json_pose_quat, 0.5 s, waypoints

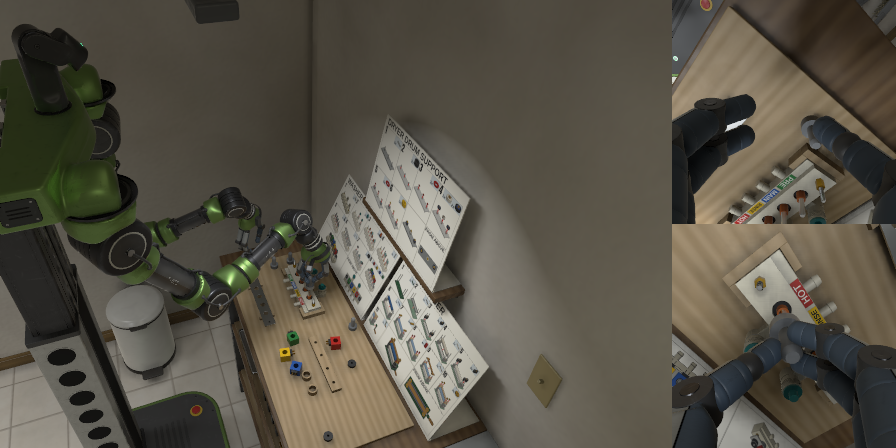R 590 6 130, -9 5 -99, -86 50 10, 3, tips 0 -9 145, 12 11 147, -12 11 146. L 459 235 124, 0 -1 -100, 82 57 0, 39, tips 0 29 146, 12 -27 146, -12 -27 146. Base. Camera 172 -1090 1353, 31 70 -65, 92 -38 4
{"right": {"position": [0.590, 0.006, 0.130], "rotation": [0.027, 0.498, -0.866, -0.044], "gripper": 0.003, "thumb": [0.000, -0.009, 0.145], "index": [0.012, 0.011, 0.147], "middle": [-0.012, 0.011, 0.146]}, "left": {"position": [0.459, 0.235, 0.124], "rotation": [0.003, 0.464, 0.886, -0.002], "gripper": 0.039, "thumb": [0.000, 0.029, 0.146], "index": [0.012, -0.027, 0.146], "middle": [-0.012, -0.027, 0.146]}, "base": [0.000, 0.000, 0.000]}

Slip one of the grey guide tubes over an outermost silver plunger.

{"right": {"position": [0.590, 0.008, 0.117], "rotation": [0.026, 0.498, -0.865, -0.045], "gripper": 0.000, "thumb": [0.000, -0.004, 0.143], "index": [0.012, 0.006, 0.145], "middle": [-0.012, 0.007, 0.145]}, "left": {"index": [0.012, -0.028, 0.147], "middle": [-0.012, -0.028, 0.147]}}
